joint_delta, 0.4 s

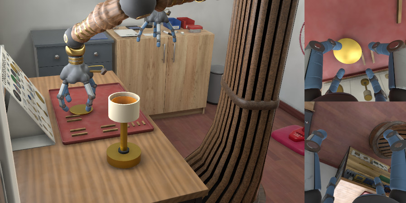R joints 105 106 -123 142 73 -57 -53, 297 -500 160, 0 0 -100, 0 100 0, 195, tips 0 -110 179, 109 0 179, 0 109 179, -109 0 179. L joints 36 86 -117 92 84 -63 13, 694 180 57, 0 0 -100, -70 71 0, 105, tips 0 62 179, 62 0 179, 0 -62 179, -63 0 179. Torso joints 421. Base. Camera 520 1506 681, -10 -90 -42, -100 9 4

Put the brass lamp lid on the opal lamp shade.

R499496496498495500501500t500500500i500500500m500500500r500500500 L480498499505496500501501t500500500i501500500m500500500r499500500 T503 B500500500
